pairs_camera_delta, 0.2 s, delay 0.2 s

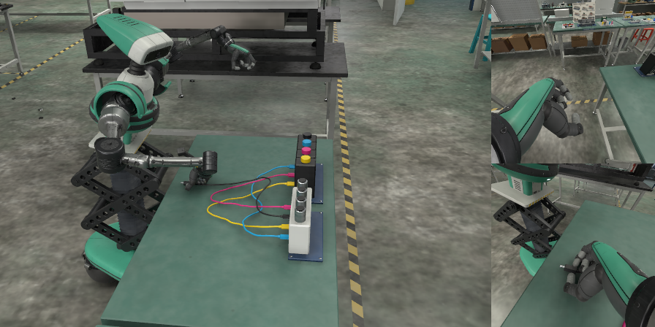R -210 84 1824, -47 74 48, 12 -48 87, 7, tips 19 31 106, 18 61 107, 6 44 74, -10 41 66, -22 39 60. L -9 -426 2276, 7 99 -8, -100 7 -6, 18, tips 17 -24 107, 17 -70 108, 6 -43 74, -10 -40 66, -21 -39 60. Base. Camera 1754, -3 -88 -48

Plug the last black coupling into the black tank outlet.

R: position x=-1 y=+7 z=+1 rotation rx=-0.1 ry=-0.2 rz=+0.3 grip=-7 thumb thumb_x=-1 thumb_y=+10 thumb_z=-4 index index_x=+2 index_y=-9 index_z=-4 middle middle_x=+0 middle_y=+0 middle_z=-2 ring ring_x=+0 ring_y=+0 ring_z=-2 little little_x=+1 little_y=+0 little_z=-2 | L: position x=+1 y=+1 z=-1 rotation rx=+0.1 ry=+0.0 rz=+0.0 grip=+1 thumb thumb_x=+0 thumb_y=+1 thumb_z=+0 index index_x=+0 index_y=+0 index_z=+0 middle middle_x=+0 middle_y=+0 middle_z=-1 ring ring_x=+0 ring_y=+0 ring_z=+0 little little_x=+0 little_y=+0 little_z=+0 | base forward=+0 left=+0 turn_left=+0.0
